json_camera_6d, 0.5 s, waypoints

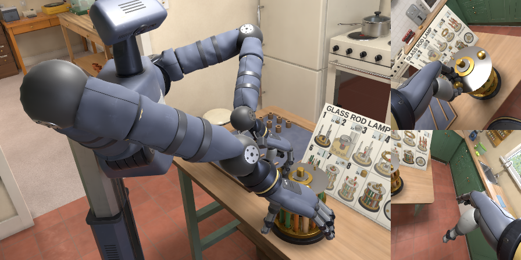R 201 196 733, 11 86 49, 99 -8 -8, 96, tips 15 -12 123, 21 106 124, 4 106 125, -13 107 122, -28 104 102. L 261 124 1127, 11 86 49, -98 19 -11, 12, tips 15 -32 124, 24 -59 125, 5 -59 125, -10 -43 56, -22 -42 51. Base. Camera 892, -11 -86 -49
{"right": {"position": [0.201, 0.196, 0.733], "rotation": [0.027, -0.499, 0.866, 0.994, -0.080, -0.077], "gripper": 0.096, "thumb": [0.015, -0.012, 0.123], "index": [0.021, 0.106, 0.124], "middle": [0.004, 0.106, 0.125], "ring": [-0.013, 0.107, 0.122], "little": [-0.028, 0.104, 0.102]}, "left": {"position": [0.261, 0.124, 1.127], "rotation": [0.188, 0.469, -0.863, -0.976, 0.186, -0.112], "gripper": 0.012, "thumb": [0.015, -0.032, 0.124], "index": [0.024, -0.059, 0.125], "middle": [0.005, -0.059, 0.125], "ring": [-0.010, -0.043, 0.056], "little": [-0.022, -0.042, 0.051]}, "base": [0.000, 0.000, 0.000]}

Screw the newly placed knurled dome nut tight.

{"right": {"position": [0.201, 0.196, 0.734], "rotation": [0.027, -0.498, 0.867, 0.994, -0.080, -0.077], "gripper": 0.096, "thumb": [0.015, -0.012, 0.123], "index": [0.021, 0.106, 0.124], "middle": [0.004, 0.106, 0.125], "ring": [-0.013, 0.107, 0.122], "little": [-0.028, 0.104, 0.102]}, "left": {"position": [0.262, 0.122, 1.127], "rotation": [0.069, 0.489, -0.869, -0.992, 0.129, -0.006], "gripper": 0.000, "thumb": [0.014, -0.057, 0.114], "index": [0.022, -0.048, 0.120], "middle": [0.005, -0.049, 0.121], "ring": [-0.011, -0.042, 0.056], "little": [-0.021, -0.042, 0.051]}, "base": [0.000, 0.000, 0.000]}
